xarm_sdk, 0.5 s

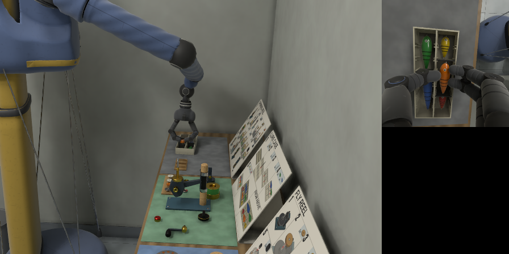R 670 -5 36, -9 -11 -99, -94 34 5, 15, tips 0 -21 160, 15 16 160, -15 16 160. Camera 170 -2038 811, 24 92 -32, 97 -25 3
arm.set_servo_cartesian([670.1, -5.0, 36.3, 177.3, -7.5, -109.6])
arm.set_gripper_position(81)
arm.move_thumb(0.0, -20.8, 159.6)
arm.move_index(15.2, 16.1, 160.2)
arm.move_middle(-15.2, 16.4, 160.2)

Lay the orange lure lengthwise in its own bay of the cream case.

arm.set_servo_cartesian([670.0, -5.0, 36.1, 177.2, -7.5, -109.6])
arm.set_gripper_position(136)
arm.move_thumb(0.0, -27.8, 158.5)
arm.move_index(15.2, 24.0, 160.3)
arm.move_middle(-15.2, 23.8, 160.3)
